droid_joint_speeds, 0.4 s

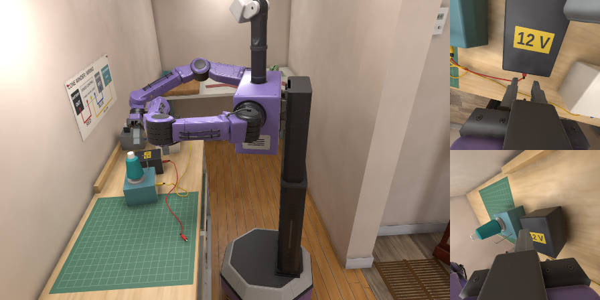R joints 106 4 51 55 14 -68 23, 591 83 143, -15 69 -71, 15 -69 -71, 0. L joints 98 30 78 103 -55 -97 122, 467 64 97, 0 0 -100, 37 -93 0, 30. Torso joints 757. Base. Camera -46 1185 770, 18 -85 -50, -98 -18 -5

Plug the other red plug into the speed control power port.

[0.04, 0.06, -0.01, 0.07, 0.00, 0.00, -0.01, 1.00, 0.06, 0.14, -0.03, 0.14, 0.01, 0.01, 0.10, 0.68, 0.000, 0.000, 0.000, 0.000]
